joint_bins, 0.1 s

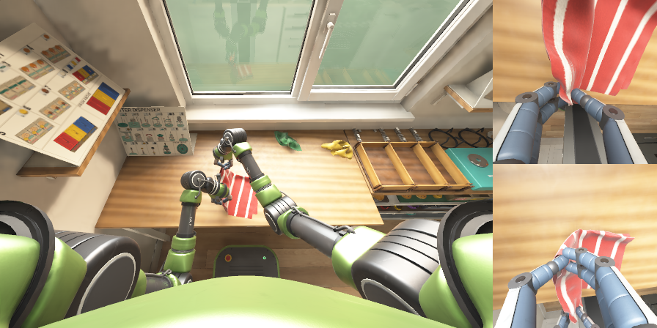R joints -30 25 82 -150 87 -56, 546 101 919, 0 -7 -100, -1 -100 7, 0, tips 0 -17 142, 12 -9 142, -12 -8 142. L joints -5 -13 122 -135 100 -73, 370 109 889, 0 -7 -100, -1 -100 7, 0, tips 0 3 145, 12 -15 147, -12 -14 147. Torso joints 664. Base. Head 0 58. Camera 102 1 1655, 53 0 -85, 0 -100 0

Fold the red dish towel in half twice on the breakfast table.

128 128 130 128 130 129 0 128 128 128 128 128 128 128 128 128 128 129 130 128 130 130 0 128 128 128 128 128 128 128 128 128 125 128 128 128 128 128
